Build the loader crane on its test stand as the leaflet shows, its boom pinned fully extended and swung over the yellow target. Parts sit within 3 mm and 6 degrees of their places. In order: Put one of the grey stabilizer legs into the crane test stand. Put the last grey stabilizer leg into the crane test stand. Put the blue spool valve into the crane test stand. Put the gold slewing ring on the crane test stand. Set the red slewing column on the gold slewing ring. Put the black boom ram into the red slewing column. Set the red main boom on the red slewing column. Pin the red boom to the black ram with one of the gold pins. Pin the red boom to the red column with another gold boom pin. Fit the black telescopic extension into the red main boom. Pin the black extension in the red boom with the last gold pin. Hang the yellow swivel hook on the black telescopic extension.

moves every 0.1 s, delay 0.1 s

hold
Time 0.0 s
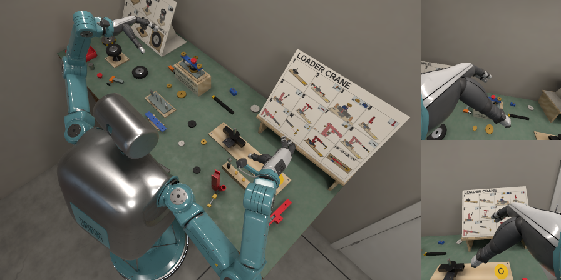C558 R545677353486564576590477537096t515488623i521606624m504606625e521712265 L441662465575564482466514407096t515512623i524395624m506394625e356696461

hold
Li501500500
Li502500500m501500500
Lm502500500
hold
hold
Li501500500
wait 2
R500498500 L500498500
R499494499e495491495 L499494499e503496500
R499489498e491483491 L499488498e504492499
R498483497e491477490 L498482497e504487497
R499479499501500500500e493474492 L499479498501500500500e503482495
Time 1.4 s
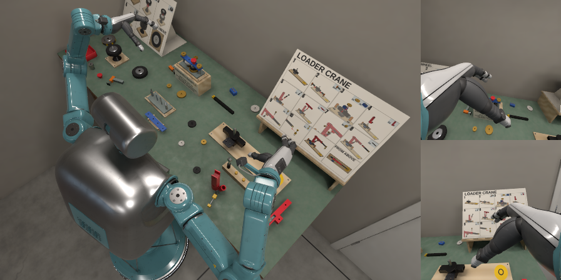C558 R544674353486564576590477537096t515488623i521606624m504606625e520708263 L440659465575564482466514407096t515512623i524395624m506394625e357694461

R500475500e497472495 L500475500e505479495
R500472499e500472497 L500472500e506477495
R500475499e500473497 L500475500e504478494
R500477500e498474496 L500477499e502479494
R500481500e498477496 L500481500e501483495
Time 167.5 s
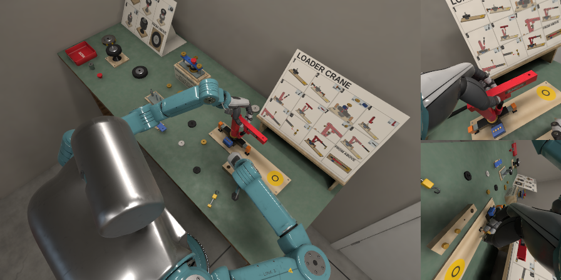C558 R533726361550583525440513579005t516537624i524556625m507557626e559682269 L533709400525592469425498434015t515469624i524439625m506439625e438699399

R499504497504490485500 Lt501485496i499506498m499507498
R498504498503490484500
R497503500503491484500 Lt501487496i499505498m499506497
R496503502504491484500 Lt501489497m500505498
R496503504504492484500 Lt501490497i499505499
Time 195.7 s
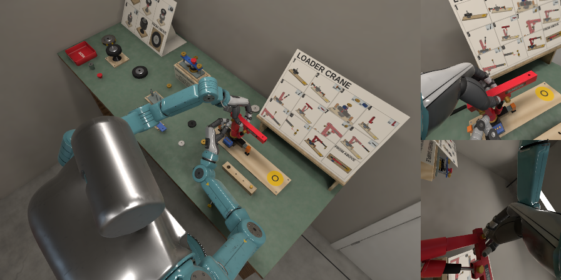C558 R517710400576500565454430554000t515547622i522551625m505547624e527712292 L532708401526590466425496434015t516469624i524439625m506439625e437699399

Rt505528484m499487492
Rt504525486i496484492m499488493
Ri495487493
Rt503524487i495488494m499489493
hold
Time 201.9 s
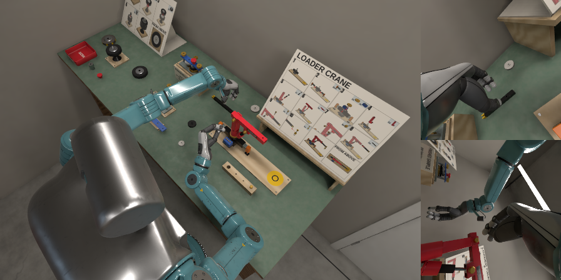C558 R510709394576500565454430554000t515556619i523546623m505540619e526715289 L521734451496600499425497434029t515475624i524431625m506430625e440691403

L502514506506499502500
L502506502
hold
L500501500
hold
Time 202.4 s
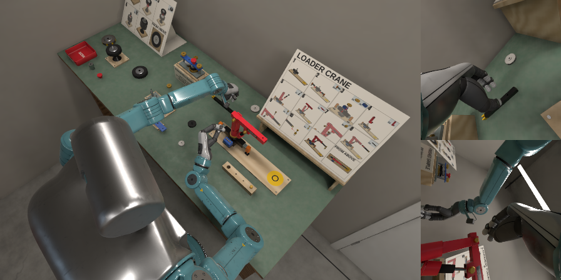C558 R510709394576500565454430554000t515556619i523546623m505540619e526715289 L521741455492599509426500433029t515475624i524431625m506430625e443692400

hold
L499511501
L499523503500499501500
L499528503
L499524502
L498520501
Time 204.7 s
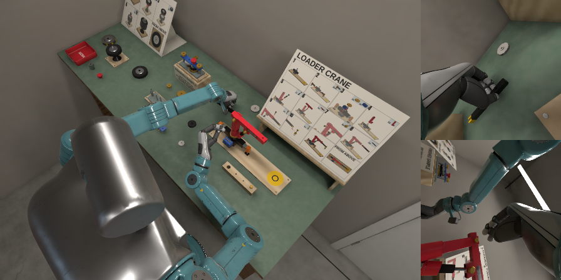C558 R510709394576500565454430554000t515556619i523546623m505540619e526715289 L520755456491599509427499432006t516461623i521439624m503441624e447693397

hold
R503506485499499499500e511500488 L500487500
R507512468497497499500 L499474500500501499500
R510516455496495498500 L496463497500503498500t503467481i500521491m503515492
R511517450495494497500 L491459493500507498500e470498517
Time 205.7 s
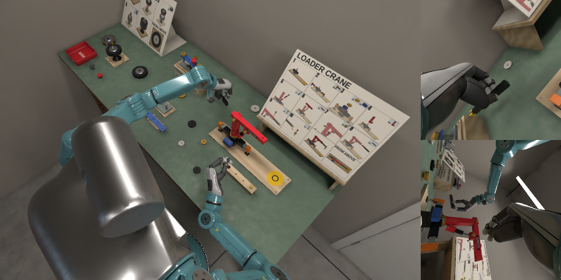C558 R517721361568504573444439556000t515556619i523546623m505540619e543712258 L513727448501599510413506451006t514462622i523441624m507439625e424693407

R514517451494496497500e512480455 L484459468501519497500
R509511469e499493463 L490474479501512498500
R503504488499499499500e488507472 L496490492
Re481514477 L500499499499501500500
Re479515479
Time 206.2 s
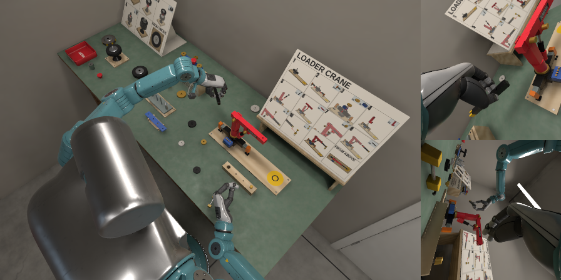C558 R522728342564508577438445557000t515556619i523546623m505540619e546707237 L506711436508599512404511473006t514462622i523441624m507439624e413690410

Re478515481
Re477515483
Re475515484
Re473514485
Re472514487 Lt505473487
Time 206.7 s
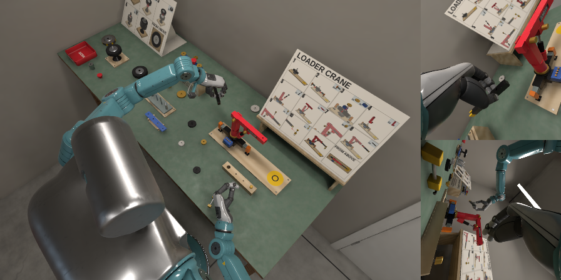C558 R522728342564508577438446557000t515556619i523546623m505540619e534714227 L506711437508599511404511473006t514462622i523441624m507439624e413690411

Re472513488
Re472512490
Re471511492
Re472510494
Re473510496 Lt505472486m498515492
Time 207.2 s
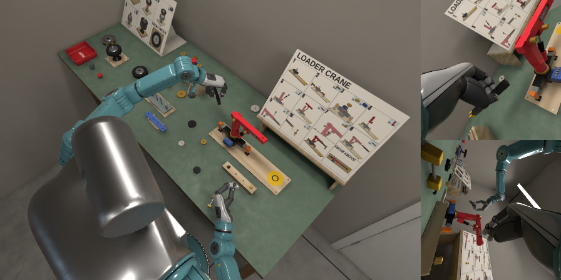C558 R522728342563507577438446556000t515556619i523546623m505540619e519721221 L506711437508599511404511473006t515462623i523441624m507440624e413690411

Re475509497
Re476507498
R501501497t504519488i495488494m499495497e481503496 L499497497500501500500t505471485i498516493m499516492
R506508479497498499500t503508495i498495497m500503501e498489480 L496484483501508500500t505470484
R512514459494496498500t500486503i500510501m501516505 L493471467503515499500
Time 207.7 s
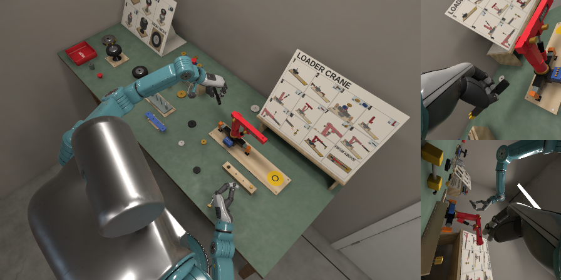C558 R522728342564507577438446556000t516556619i524546623m505540619e507725219 L506711436508599511404511474006t515462623i523441624m506440624e413690411

R515516448493496498500t499471506i500521502m502527506 L493465456504518498500
R517516448493496498500t499469506i501519502m501526506 L494467451504518499500
R518516449492497499500t499468508i502517503e526454468 L497472449504518501500t504471485
R520516449491497499500i502517504m501524510e523453473 L500478446505518502500
R520516449491497499500i499509501 L504484443505519502500
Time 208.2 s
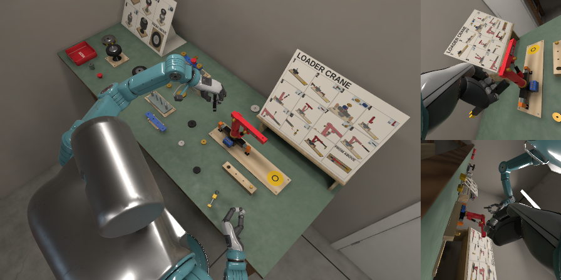C558 R529736318558516580432455558000t516544620i525560624m506555620e520705201 L503696415513598514401513503006t515462623i524441624m507440624e411686412

R521515449490498499500 L507490442505519503500
R525513451488499500500 L510499443505518503500
R529510454487500501500 L513506445505518503500
R532506462485502503500 L515515448505519504500t505472486
R534501473483504505500 L516523451505519504500
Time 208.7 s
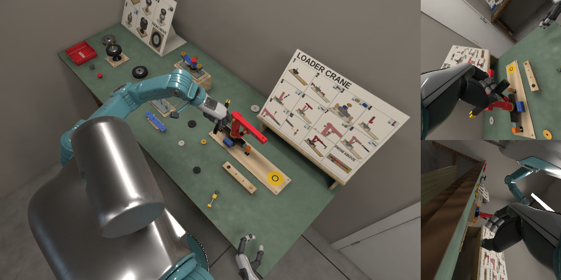C558 R541744292554532578429467563030t515524625i524569625m506569625e534678195 L507692386514597520407506536006t515462623i524441624m507440624e424685411

R533495489483505507500 L517531456504519503500
R529490505484507508500 L517537462504519503500
R525484520485508510500 L516543469503519502500
R521481531486508511500e511473518 L515547475503519501500
R516479539488508512500e505487509 L513549482502518500500
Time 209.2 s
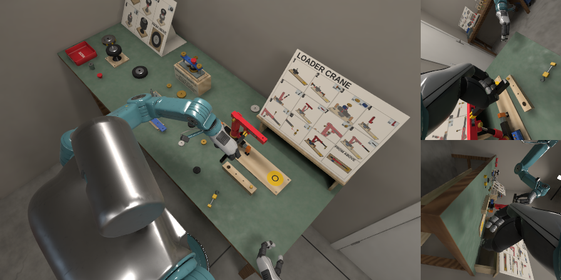C558 R556741288554559559440478577030t515524625i524569625m506569625e549654207 L516709364515596523425496566006t516462623i524441624m507440624e437692403

R511478542490507512500e506495510 L511548488501517500500
R508477546491506512500e518480534 L509541493501514500500
R505477550491506513500e525462562 L507533497500511499500
R501478555492505513500e520456573 L504522500500507499500
R499478556493505513500e510464568 L501510501
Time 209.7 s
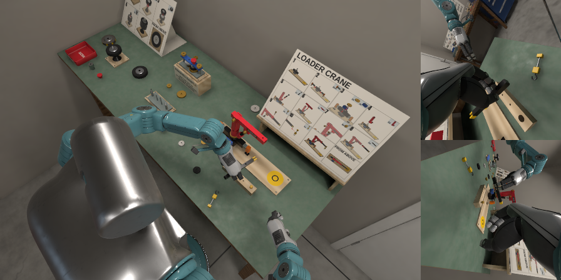C558 R562731310545580540454483587030t515524625i524569625m506569625e556642223 L522732358521596520446494584006t516462623i524441624m507440624e438700397

R497479554493504513500 L500502499500501500500
R495480554493503513500
R491482554493502512500
R486484553494501512500
R485488543495499510500
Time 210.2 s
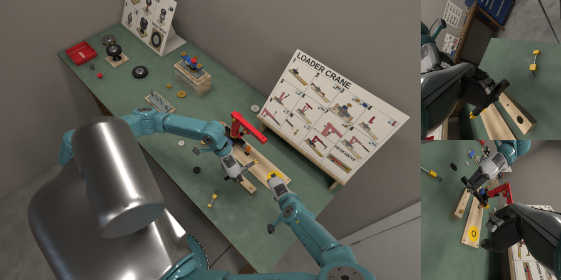C558 R559721338527593525463486592030t515524625i524569625m506569625e558628254 L523735358522596519449494586006t516462623i524441624m507440624e438701397

R486492529496498508500e501507520
R488495520497498505500e504512509
R490497518497499504500e505515507
R490498519497499505500e505517508
R479500522496495506500e507527511
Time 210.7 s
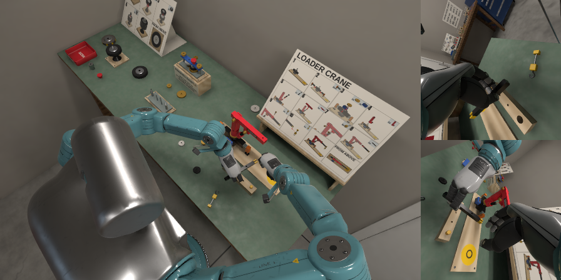C558 R551717354513598518463489592030t515524625i524569625m506569625e558632265 L522735358522596519448494586006t516462623i524441624m507440624e438701397

R473502519495493506500e508534512
R483502510e505522505
hold
hold
hold
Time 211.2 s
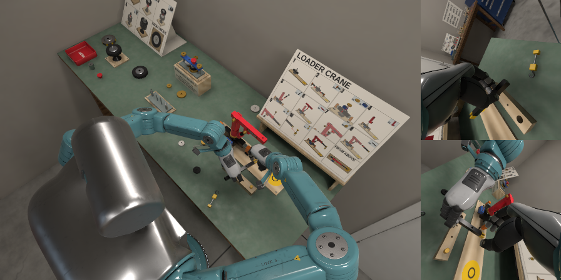C558 R543718361505599512457491590030t515524625i524569625m506569625e561642270 L522735358522596519448494586006t516462623i524441624m507440624e438701397

R499500500500499500500
hold
hold
R505497483504499498500e501490482
R509493465508499496500e501481463
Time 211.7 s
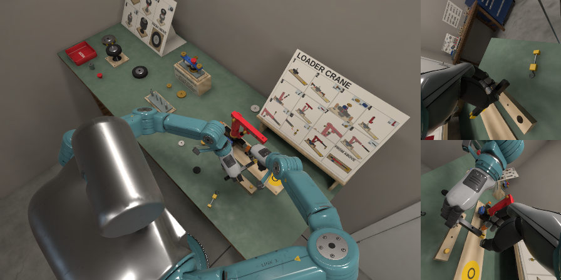C558 R543718361505599512457491590030t515524625i524569625m506569625e561643269 L522734358522596519448494586006t516462623i524441624m507440624e438701397

R513488452512499495500e501483444
R515487447514499494500 L500499499
R517486447516500494500
R517486450517502494500
R519486455517504494500
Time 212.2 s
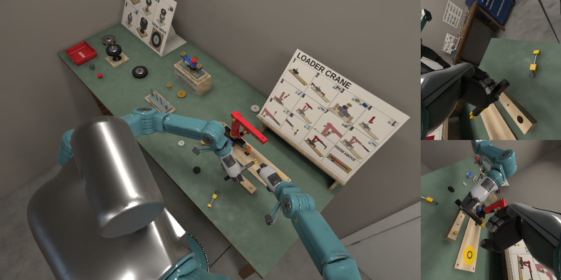C558 R550712339514593534454476585030t515524625i524569625m506569625e561639239 L522734358522596519448495586006t516462623i524441624m507440624e438701397

R519485462517505494500
R519487468516506495500
R518488474515506496500
R518489478514507497500
R517489481514507497500
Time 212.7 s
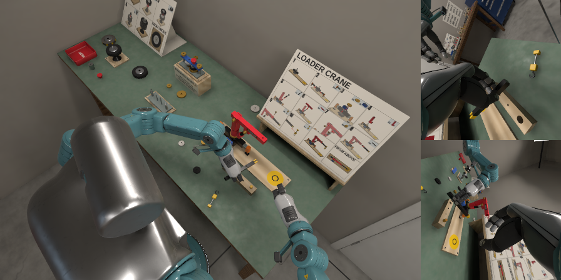C558 R560704320527577558459455579030t515524625i524569625m506569625e548659206 L522734358522596519448495586006t516462623i524441624m507440624e438701397

R517489482513508497500e477521478 Le500500501
R519486484515510497500
R520485486516511499500
R520486488515512500500 Lt506472486
R520486490514513501500
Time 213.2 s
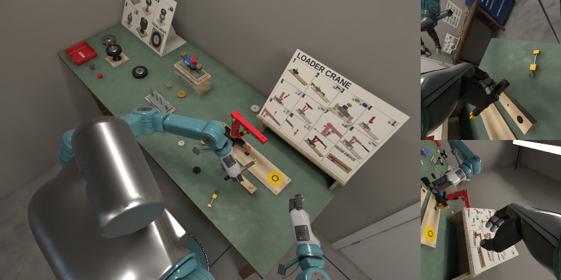C558 R570696312540559570469437571030t515524625i524569625m506569625e536672195 L522734358522596519449494586006t516462623i524441624m507440624e438701397

R520486493514514502500
R521485495513515503500
R521485499511516505500
R521485502510516507500 Lt503472486m498514492
R521485505508516509500
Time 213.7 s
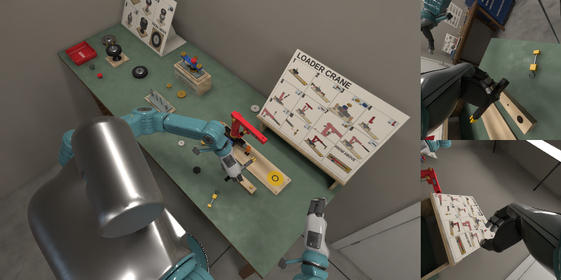C558 R581688309556545570490421560030t515524625i524569625m506569625e528691196 L522734358522596519448494586006t518462623i524440624m507441624e438701397

R520485508506515511500
R518485513504513513500
R517486518501511515500
R515488522498508516500
R512491523495505517500e535477525
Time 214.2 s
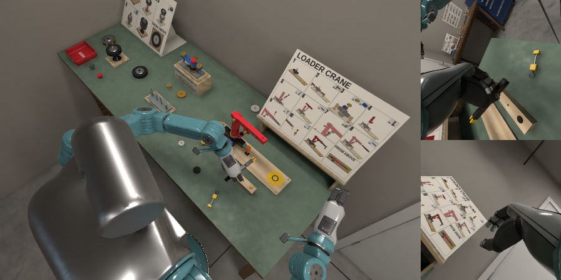C558 R592681314562552559521417551030t515524625i524569625m506569625e537694205 L522734358522596519448494586006t518462623i524440624m506441624e438701397

R507494526492501517500e531484530
R502498528490496516500e527487531
R496501529490491514500
R492505528489488511500
R487507527489487509500
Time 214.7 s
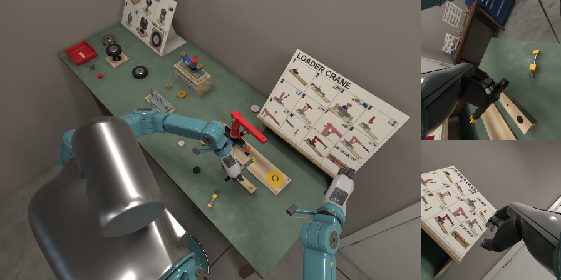C558 R594680327543575550542435563030t515524625i524569625m506569625e552685220 L523734358522596519448494586006t518462623i524440624m506441624e438701397

R484509526489485507500 Lt502472486
R481512525490484506500
R479514524490484504500
R477516523490483503500
R475517522491482501500
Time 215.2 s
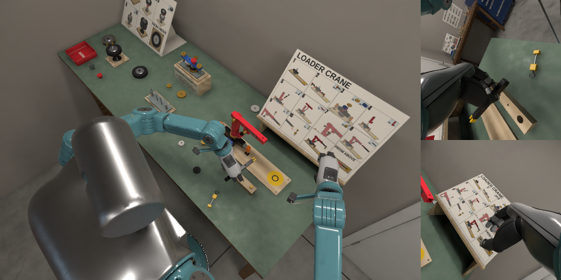C558 R586685339522588543532452582030t515524625i524569625m506569625e558683234 L523734358522596519448494586006t517462623i524440624m506441624e438701397

R472518520491482501500
R470519519491483500500
R469521519491483500500
R467523519492482499500
R465523517492482499500
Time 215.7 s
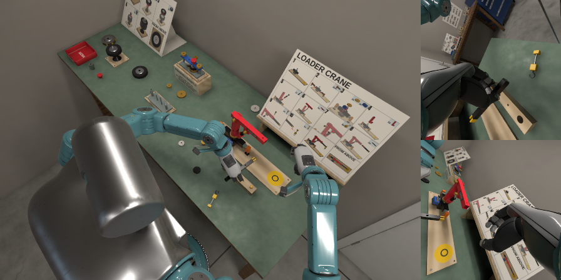C558 R569697351508595530501470595030t515524625i524569625m506569625e560685247 L522734358522596519448494586006t517462623i524440624m506441624e438701397

R464524516492482499500
R462525516492482498500
R461527515491482498500
R459527514491483499500
R459527513492483499500 Lt501472486m499514493
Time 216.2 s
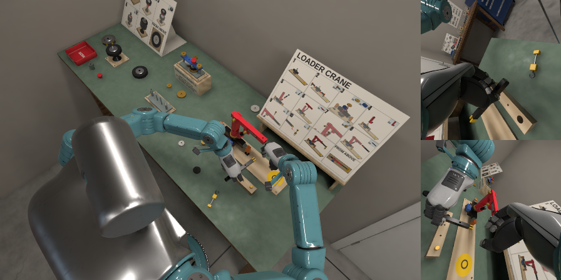C558 R552708358503598519472483595030t515524625i524569625m506569625e558688261 L523734358522596519448494586006t517462623i524440624m506441624e438701397

R465523510494486499500
R475517507495490500500
R486509504497494500500
R494504502
hold
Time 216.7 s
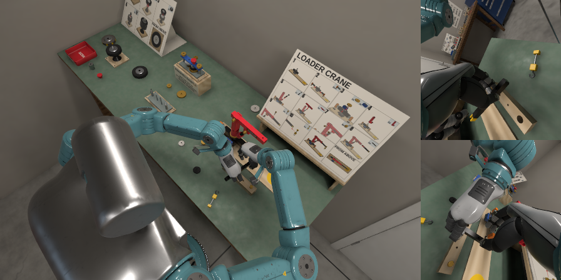C558 R534720363501600507449495586030t515524625i524569625m506569625e555691272 L522734358522596519448494586006t516462623i524440624m507441624e438701397

hold
Lt502473487
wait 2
R502506501500498504500
R503514501500495507500
R501523502
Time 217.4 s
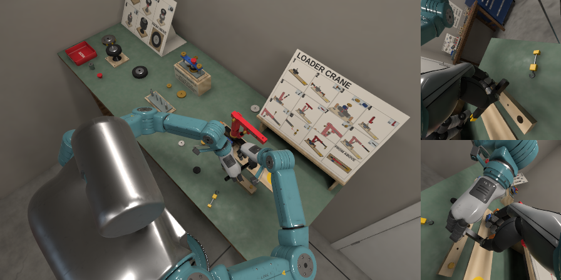C558 R534722364497600507447493585030t515524625i524569625m506569625e555692272 L522734358522596519448494586006t516463623i524441624m507441624e438701397

R499527502
R498524502
R499517501500500500500
R500509501
R500503500
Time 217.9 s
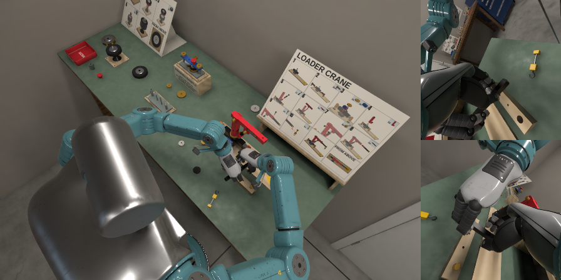C558 R534733364494600507445491583030t515524625i524569625m506569625e552697272 L522734358522596519448494586006t516463623i524441624m507441624e438701397

hold
Rt500505500i500498500m500497500
Rt500507500i500492500m500492500
Rt500507500i500489500m500489500
Rt500506500i500495500m500495500
Rt500505500i500495500m500495500
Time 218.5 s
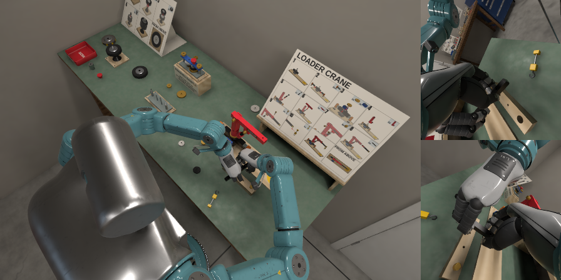C558 R534733364494600507445491583021t515529625i524565625m506564625e552697272 L523734358522596519448494586006t516463623i524441624m507441624e438701397

Rt500501500i500499500m500499500
Rt501510497i499494499m500494498
Rt502521492i498490496m499490495
Rt503525489i498488495m499487494
Rt502522491m499489495
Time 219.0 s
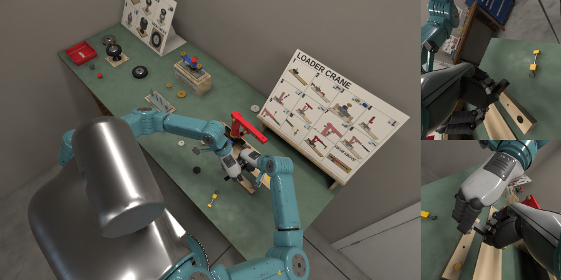C558 R534733364494600507445491583008t515535624i524558625m506558625e552697272 L523734358522596519449494586006t516463623i524441624m507441624e438701397

Rt503522491i498488496m500488495
Rt503523490m500487494
Rt503523491m500488494
Rt502520492i498489496m499489495
Rt501518493i498491496m498490495
Rt501515495i499492497m498492496
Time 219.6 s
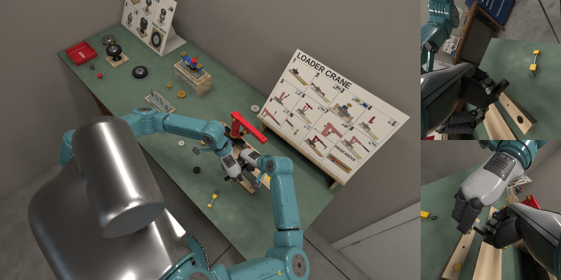C558 R534733364494600507445491583007t515535624i524558625m507557625e552697272 L522734358522596519449495586006t516463623i524441624m507441624e438701397

Rt501513496i499493498m499493497
hold
Lt500486495i499508498m499507497
Rt501513496i498494498 Lt500501500i500501500m500501500
Rt501512496m500494497 Li500499500m500499500
Ri499494498 Lt500501500i500498500m500498500
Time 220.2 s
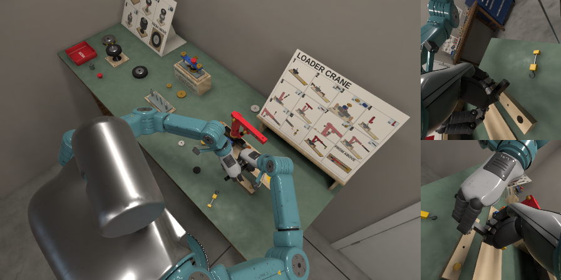C558 R534733364494600507445491583008t515534624i524558626m506557625e552697272 L522734358522596519449495586007t516463623i524441625m507441624e438701397

Rt501511497 Lt500501500i500497500m500498500
Lt500502500i500497500m500498500
Rt501512496 Lt500509500i500492500m500493500
Lm500493500
Lt499507501i500496501
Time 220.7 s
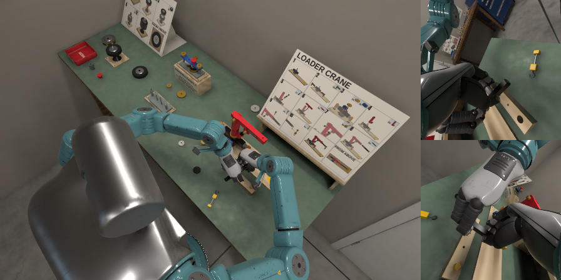C558 R534733364494600507445491583008t515534624i524558626m507557625e552698272 L523734358522596519448494586017t516468623i524435625m507436625e438701397

Lt499504501m499498501
hold
Li499500500
Rt501513496
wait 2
L498488498
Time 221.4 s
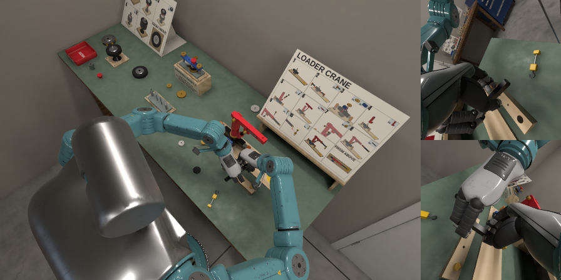C558 R534733364494600507445491583008t515534624i524558626m507557625e552698272 L523734358522596519448494586030t515476624i523431626m506431626e438701397

L495475495
L494471494
R501499499500501500500 L494476495
R507495497500505500500 L496485497
R513489495499511501500 L499493499
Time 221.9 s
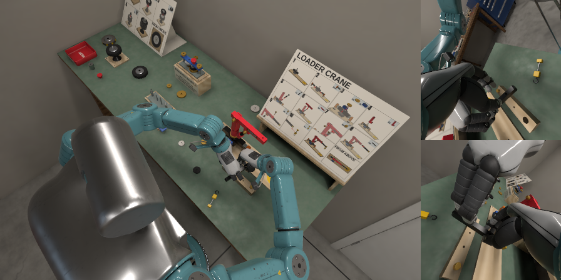C558 R534733364494600507446491584008t515534624i524558626m507557625e552697272 L520724356522596519448494586030t515476624i523431626m506431626e439697399

R518485493499516502500
R522483491499518501500
R524483489499519501500e509490482
R523484488499519501500e508489482
R523485488499519502500
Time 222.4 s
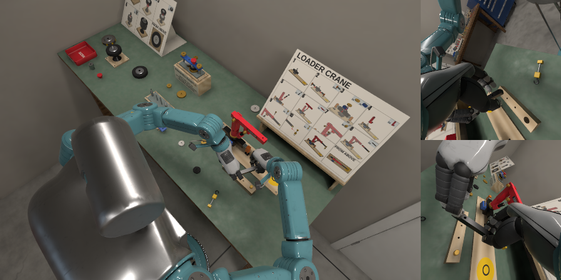C558 R545725360494600507474492596008t515534624i524558626m507557625e555694265 L520722355522596519448495586030t515476624i523431626m506431626e440697399

R523486488498519501500
R523487487498519501500
R522488487498519501500
R521490487498519501500
R520491489498519501500
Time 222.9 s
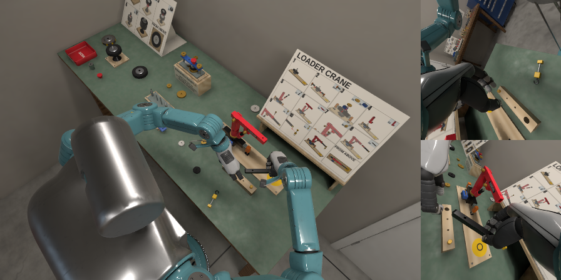C558 R556718353494600506508495600008t515534624i524558626m507557625e558690257 L520722355522596519448494586030t515476624i523431626m506431626e440696399

R518492491498518502500
R516493495498518502500
R513493499499519501500
R511493503500519501500
R510493507500519502500
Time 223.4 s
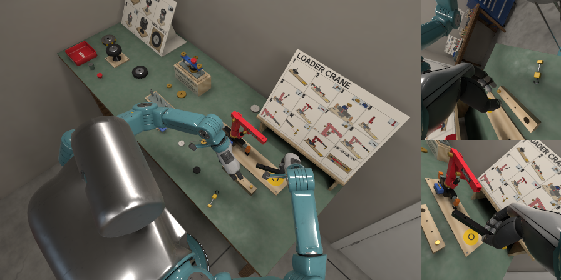C558 R565715350493600505541498591008t515534624i524558626m507557625e559688255 L520722355522596519448494586030t515476624i523431626m506431626e440696399

R509493511501519502500
R508492514501519502500
R507492514502518502500
R505492513502515502500
R503495510501510501500
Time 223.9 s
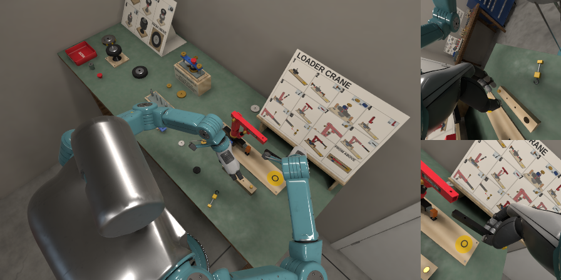C558 R569711356491599510569499572008t515534624i524558626m507557625e558688264 L520722355522596519448494586030t515476624i523431626m506431626e440696399

R502497506501506501500
hold
hold
Ri499493497m499494498
hold
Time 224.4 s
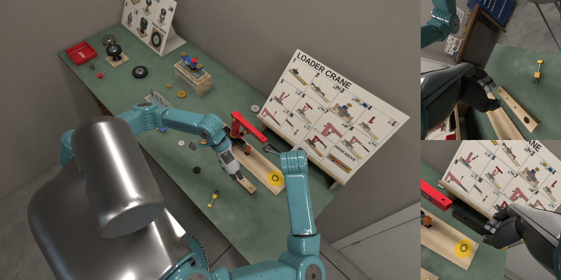C558 R570710358491599512575499567008t515534624i524558626m507557625e558688267 L520722355522596519448494586030t515476624i523431626m506431626e440696399

R500499500
hold
hold
R497500504501501501500
R494500508503501502500
R493500508
